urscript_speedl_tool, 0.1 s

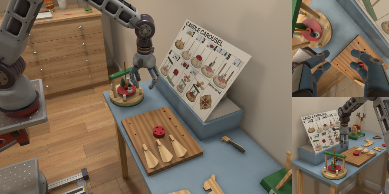R -7 551 807, -1 100 0, 93 1 -37, 53, tips 18 -34 146, 18 34 146, -18 34 146, -18 -35 147. Base. Camera 727, 0 62 79, 100 0 0

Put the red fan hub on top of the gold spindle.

speedl(in_tool([-0.156, 0.114, 0.109, -0.01, -0.01, -0.70]), a=5)
rq_move(147)
set_thumb([0.000, 0.000, 0.000])
set_index([0.000, 0.000, 0.000])
set_middle([0.000, 0.000, 0.000])
set_ring([0.000, 0.000, 0.000])
set_base([0.000, 0.000, 0.00])
